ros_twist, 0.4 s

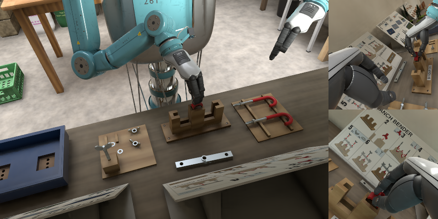R 419 11 120, 28 16 -95, 95 12 30, 4, tips 15 37 124, 22 54 126, 4 57 125. L 403 235 206, 1 -38 -93, -66 69 -29, 10, tips 15 -29 125, 15 -64 125, 6 -44 75. Base. Camera 856 -161 565, -68 12 -72, 24 97 -6

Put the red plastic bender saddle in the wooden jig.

right_twist: {linear: {x: -0.003, y: 0.001, z: -0.006}, angular: {x: -0.23, y: 0.02, z: 0.00}}
right_gripper: {position: 0.000}
right_thumb: {thumb_x: 0.000, thumb_y: 0.000, thumb_z: 0.000}
right_index: {index_x: 0.000, index_y: 0.000, index_z: 0.000}
right_middle: {middle_x: 0.000, middle_y: 0.000, middle_z: 0.000}
left_twist: {linear: {x: 0.000, y: 0.000, z: 0.000}, angular: {x: 0.00, y: 0.00, z: 0.00}}
left_gripper: {position: 0.010}
left_thumb: {thumb_x: 0.000, thumb_y: 0.000, thumb_z: 0.000}
left_index: {index_x: 0.000, index_y: 0.000, index_z: 0.000}
left_middle: {middle_x: 0.000, middle_y: 0.000, middle_z: 0.000}
cmd_vel: {linear: {x: 0.000, y: 0.000}, angular: {z: 0.000}}
